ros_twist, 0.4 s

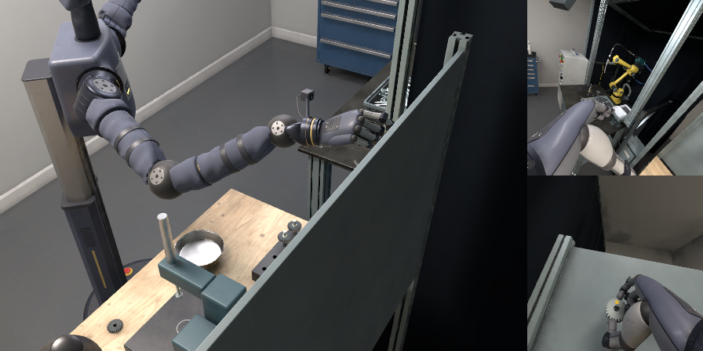R 705 -656 552, 88 -25 -41, 24 -51 83, 23, tips 17 21 106, 17 73 108, 6 45 63, -10 43 56, -22 42 51. L 389 76 708, 42 -72 -56, -88 -48 -5, 96, tips 15 12 123, 21 -106 124, 4 -106 125, -13 -107 122, -28 -104 102. Camera 309 -1504 1183, 12 77 -62, 98 -18 -4

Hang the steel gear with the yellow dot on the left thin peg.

right_twist: {linear: {x: 0.009, y: -0.008, z: 0.003}, angular: {x: -0.40, y: -0.39, z: 0.01}}
right_gripper: {position: 0.008}
right_thumb: {thumb_x: 0.000, thumb_y: 0.000, thumb_z: 0.000}
right_index: {index_x: 0.000, index_y: 0.000, index_z: 0.000}
right_middle: {middle_x: 0.000, middle_y: 0.000, middle_z: 0.000}
right_ring: {ring_x: 0.000, ring_y: 0.000, ring_z: 0.000}
right_little: {little_x: 0.000, little_y: 0.000, little_z: 0.000}
left_twist: {linear: {x: 0.000, y: 0.000, z: 0.000}, angular: {x: 0.00, y: 0.00, z: 0.00}}
left_gripper: {position: 0.096}
left_thumb: {thumb_x: 0.000, thumb_y: 0.000, thumb_z: 0.000}
left_index: {index_x: 0.000, index_y: 0.000, index_z: 0.000}
left_middle: {middle_x: 0.000, middle_y: 0.000, middle_z: 0.000}
left_ring: {ring_x: 0.000, ring_y: 0.000, ring_z: 0.000}
left_little: {little_x: 0.000, little_y: 0.000, little_z: 0.000}
